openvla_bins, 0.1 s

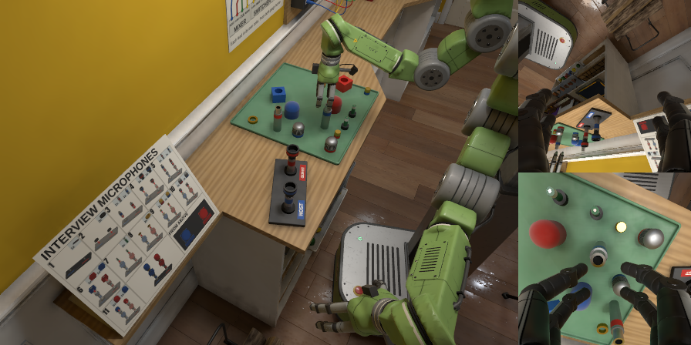R 223 -254 1280, 0 66 75, -11 75 -65, 40, tips 18 -28 146, 18 28 146, -18 28 147, -18 -28 147. L 190 275 773, -18 21 96, -94 26 -23, 126, tips 18 74 147, 18 -74 147, -18 -74 147, -18 74 147. Base. Camera 946, 0 -65 -76

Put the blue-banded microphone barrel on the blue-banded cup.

129 132 136 128 128 128 82 128 128 128 128 128 128 128 128 128 128 128 128 128 128 128 128 128 128 255 128 128 128 128 128 128 128 128 128 128 128 128 128 128 128
